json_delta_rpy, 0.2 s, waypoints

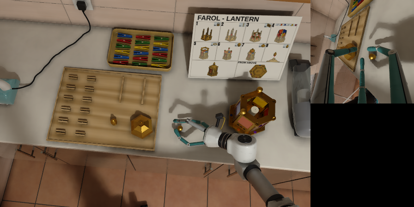R 522 -409 953, 55 66 -51, -36 -37 -86, 38, tips 0 -26 200, 22 12 199, -22 12 199. Base. Camera 214 -265 2041, 36 -6 -93, -17 -99 0

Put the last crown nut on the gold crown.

{"arm": {"position": {"x": -0.1, "y": -0.1, "z": 1.4}, "rotation": {"roll": -8.0, "pitch": 6.1, "yaw": 2.1}, "thumb": {"thumb_x": 0.0, "thumb_y": 0.7, "thumb_z": -0.1}, "index": {"index_x": 0.1, "index_y": 0.0, "index_z": -0.1}, "middle": {"middle_x": -0.3, "middle_y": -0.2, "middle_z": 0.0}}, "base": {"forward": -0.1, "left": 0.0, "turn_left": 0.0}}
